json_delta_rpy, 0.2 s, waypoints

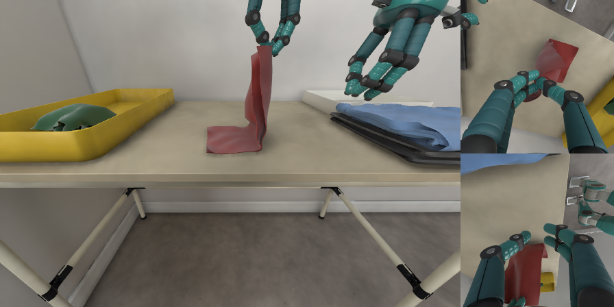R 488 -221 122, 0 26 -97, -100 8 2, 20, tips 0 -19 145, 12 18 147, -12 18 147. L 552 -74 187, 0 0 -100, -32 95 0, 0, tips 0 6 146, 12 -5 148, -12 -4 147. Base. Head 0 29. Camera 187 0 157, 88 0 -48, 0 -100 0

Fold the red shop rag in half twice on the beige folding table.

{"right": {"position": {"x": 0.1, "y": -0.3, "z": 0.1}, "thumb": {"thumb_x": 0.0, "thumb_y": -0.1, "thumb_z": 0.0}, "index": {"index_x": 0.0, "index_y": -0.1, "index_z": 0.0}, "middle": {"middle_x": 0.0, "middle_y": 0.8, "middle_z": 0.1}}, "left": {"position": {"x": 0.0, "y": 0.7, "z": -16.0}, "rotation": {"roll": -0.1, "pitch": -0.3, "yaw": 1.9}, "thumb": {"thumb_x": 0.0, "thumb_y": -16.6, "thumb_z": -8.6}, "index": {"index_x": 0.0, "index_y": 14.2, "index_z": -6.7}, "middle": {"middle_x": 0.0, "middle_y": 11.6, "middle_z": -5.8}}, "base": {"forward": -0.2, "left": 0.0, "turn_left": 0.0}, "head": {"pan": 0.0, "tilt": 1.0}}
